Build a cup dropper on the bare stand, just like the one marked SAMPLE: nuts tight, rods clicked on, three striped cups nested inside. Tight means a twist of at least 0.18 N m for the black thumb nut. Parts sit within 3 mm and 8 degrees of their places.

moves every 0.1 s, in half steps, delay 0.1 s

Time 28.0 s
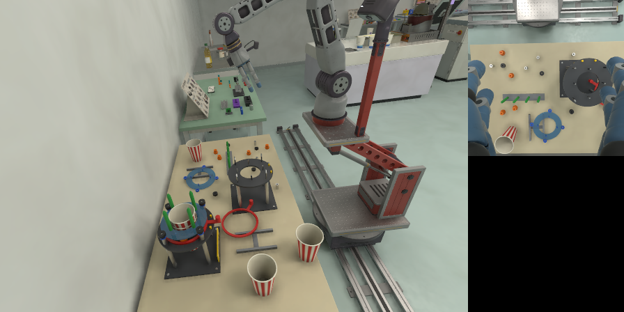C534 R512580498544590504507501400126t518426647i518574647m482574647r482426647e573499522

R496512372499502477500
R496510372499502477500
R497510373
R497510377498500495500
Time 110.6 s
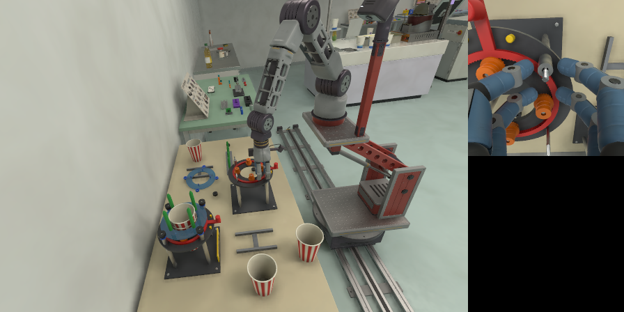C534 R515659447500600500506500400029t518477646i518522647m482521646r482479646e557520485

R497418560500506500500
R495444596500508500500m500502500
R494482622501510498500
R493504636501512498500
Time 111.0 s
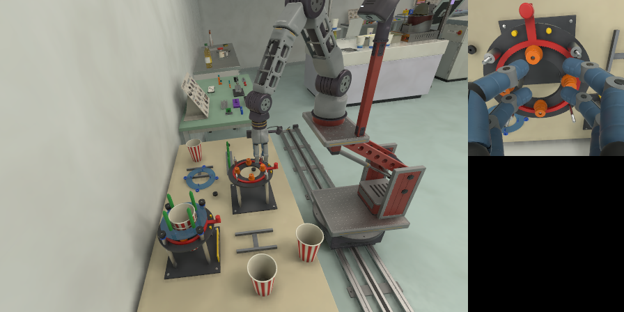C534 R514648465500600500500500400036t518474646i518526647m482525647r482475647e562510498

R493506636500510500500
R494514634502510501500
R494522634502512501500
R494536630503512499500
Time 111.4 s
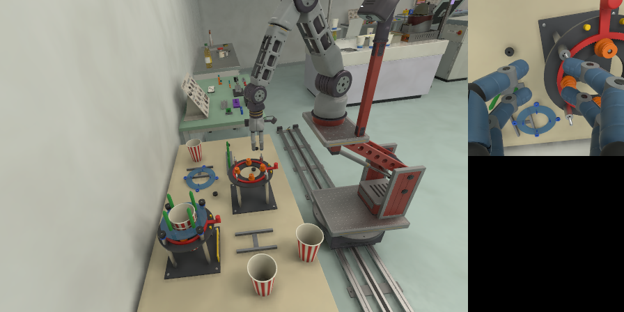C534 R514651493500600499492499400036t518474646i518526647m482526647r482475647e559507512

R494546627503510499500
R495554625503510499500
R495554625502510501500
R495556625502510501500
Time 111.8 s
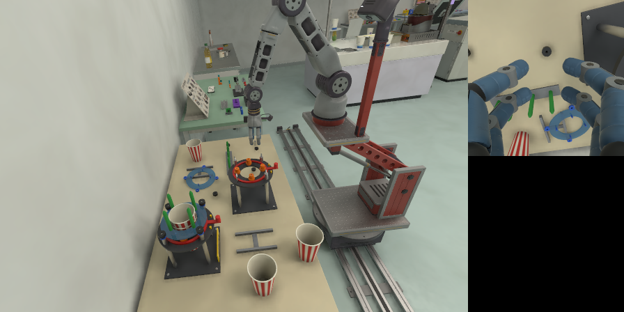C534 R513661519500600499484499401036t518474646i518526647m482526647r482475647e550511525

R493556624502510501500
R494556627502510501500
R494554627502510501500
R495554625502510501500
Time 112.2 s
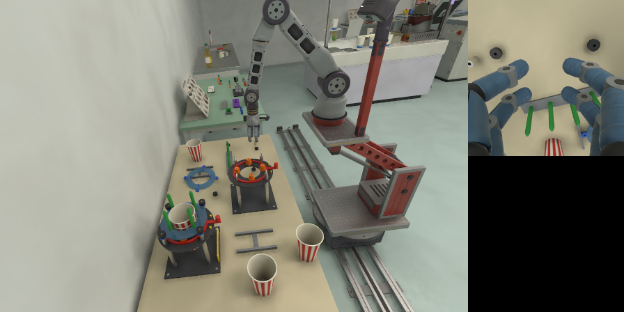C534 R512672545500600499477499403036t518474646i518526647m482526647r482475647e540519542

R493554624502510501500
R493556624503512499500
R494554622503510499500
R495548605502508501500
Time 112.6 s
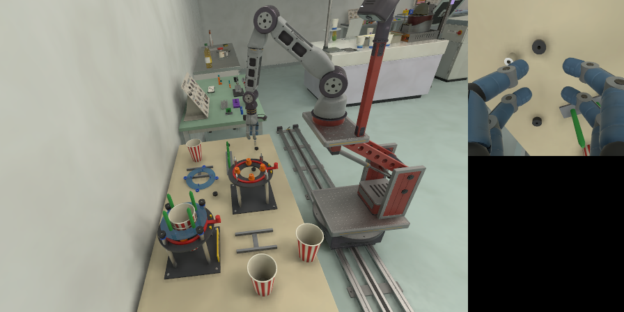C534 R512683571500600500470500405036t518474646i518526647m482526647r482475647e534529562

R497542580502506501500
R497538546502504501500
R497532521
R499518506
